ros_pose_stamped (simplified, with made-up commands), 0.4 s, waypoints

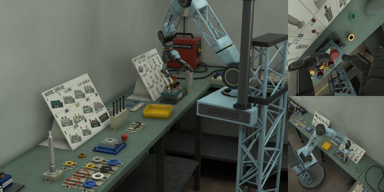R 615 -279 133, -14 -19 -97, -55 -80 23, 34, tips 0 -31 158, 30 115 165, 0 27 160, -30 115 165. Base. Camera -813 2098 809, 55 -78 -28, -82 -58 -1
pose: {position: {x: 0.6147, y: -0.2793, z: 0.1326}, orientation: {x: 0.949, y: -0.293, z: -0.037, w: 0.112}}
gripper: {position: 0.0340}
thumb: {thumb_x: 0.0000, thumb_y: -0.0306, thumb_z: 0.1578}
index: {index_x: 0.0303, index_y: 0.1146, index_z: 0.1652}
middle: {middle_x: 0.0000, middle_y: 0.0267, middle_z: 0.1599}
ring: {ring_x: -0.0303, ring_y: 0.1146, ring_z: 0.1647}
base: {forward: 0.0000, left: 0.0000, turn_left: 0.000}

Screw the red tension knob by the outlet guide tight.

pose: {position: {x: 0.6141, y: -0.2790, z: 0.1330}, orientation: {x: 0.990, y: 0.075, z: 0.009, w: 0.120}}
thumb: {thumb_x: 0.0000, thumb_y: -0.0295, thumb_z: 0.1579}
index: {index_x: 0.0303, index_y: 0.1236, index_z: 0.1572}
middle: {middle_x: 0.0000, middle_y: 0.0273, middle_z: 0.1594}
ring: {ring_x: -0.0303, ring_y: 0.1236, ring_z: 0.1577}
base: {forward: 0.0000, left: -0.0002, turn_left: 0.000}
